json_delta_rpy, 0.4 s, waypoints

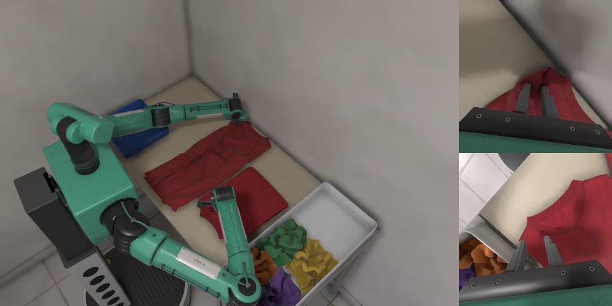R 426 -259 131, 0 0 -100, 43 90 0, 34. L 846 250 30, 26 27 -93, 71 -70 0, 20. Base. Camera 31 -879 1543, 34 51 -79, 83 -56 0

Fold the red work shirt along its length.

{"right": {"position": {"x": -0.1, "y": -0.8, "z": 0.0}, "rotation": {"roll": 0.2, "pitch": 0.1, "yaw": 0.4}}, "left": {"position": {"x": -1.0, "y": 1.4, "z": 31.0}, "rotation": {"roll": 0.0, "pitch": 0.0, "yaw": -0.1}, "grip": 0.21}, "base": {"forward": 0.0, "left": 0.1, "turn_left": -0.1}}
